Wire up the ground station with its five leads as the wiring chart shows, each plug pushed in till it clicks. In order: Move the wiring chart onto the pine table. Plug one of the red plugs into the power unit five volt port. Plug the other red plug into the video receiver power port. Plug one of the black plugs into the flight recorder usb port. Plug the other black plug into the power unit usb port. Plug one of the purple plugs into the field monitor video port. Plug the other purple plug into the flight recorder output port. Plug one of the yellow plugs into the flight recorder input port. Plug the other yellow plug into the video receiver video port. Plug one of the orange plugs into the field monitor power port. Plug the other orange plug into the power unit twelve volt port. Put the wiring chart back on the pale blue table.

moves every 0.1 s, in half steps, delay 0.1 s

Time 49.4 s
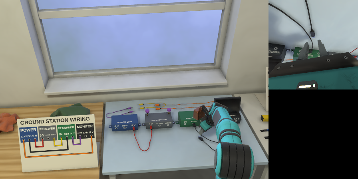C536 R585802544479594527421500439031

hold
hold
hold
R507510491494504495494
R514526483488510493500
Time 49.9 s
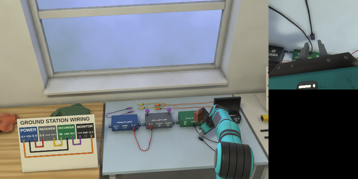C536 R585804544480594526421500438025

R517544475483512489500
R515550474484512488500
R510544480487508491500
R502532490
R496516502
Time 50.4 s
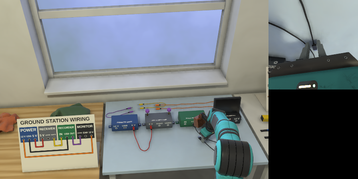C536 R588814540488598517417500444025

R491506511
R488498518
R487498520
R487496520
R487496516
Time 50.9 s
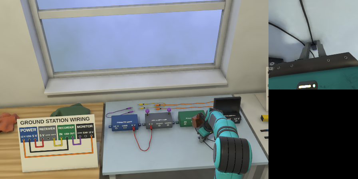C536 R586815543488598517417500444025

R491496511
hold
hold
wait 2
R501498498500502500475
hold
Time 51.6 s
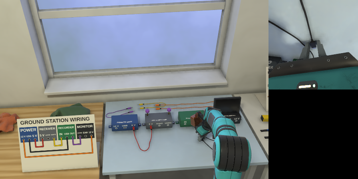C536 R584814545488598517417500444025

hold
hold
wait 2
R499478497
R494458491
R468440472500504500500
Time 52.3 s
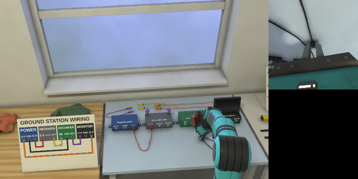C536 R584812544488598517416500445016

R436436451500508500500
R411436439500512500500
R397440438500514500500
R387450448500516500500
R378460456500516500500
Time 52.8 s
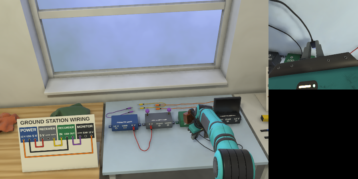C536 R566799533491598518412500453016

R374472464499516502500
R372482469501514503500
R370486471501514503500
R367486473501514503500
R367484481499514502500
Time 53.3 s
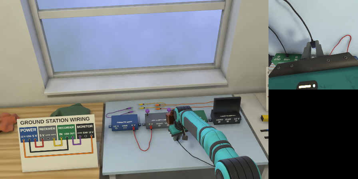C536 R538795527493598520407501463016

R368484491499514502500
R366490504499514502500
R363500511499516502500
R362508518499516502500
R364512524499516502500
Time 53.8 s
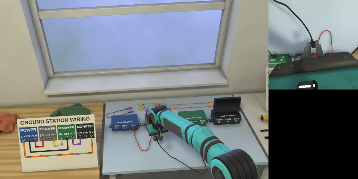C536 R508793527495598520403500474016

R369512531499514502500
R372514537500514502500
R377520547500514502500
R384526559502516500500
R405534577502516500500
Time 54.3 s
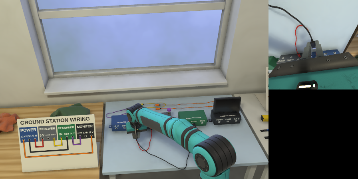C536 R481797536497598520401500485016

R426542590502514500500
R451546591500512502500
R468544579500508502500
R483532557
R493522538
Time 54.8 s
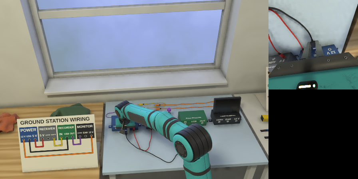C536 R469807554499598520400500493016

R499510520
hold
hold
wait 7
R500496502
R500496506
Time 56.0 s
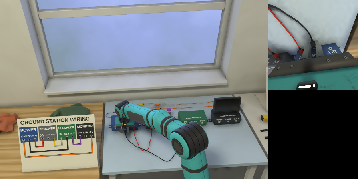C536 R469809557498598520400500493016

R497496510
R497498510
R497498510
R497496510
R497496510
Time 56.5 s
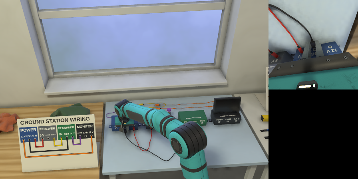C536 R468809560498598520400500493016

R499494510
R499496510
R499496510
R499496512
R499498514
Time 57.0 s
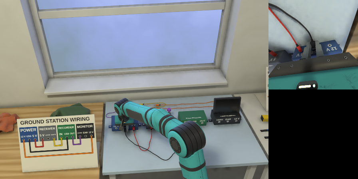C536 R468809561499598519400500494016

hold
hold
R500498502
R500500500
hold
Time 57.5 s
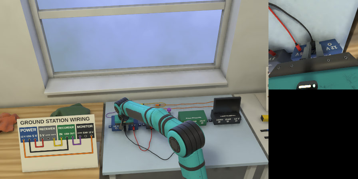C536 R468809562499598520400500494016

hold
R500498500502500500500
R500496498500500500500
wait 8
R500496498500500500514
hold
hold
hold
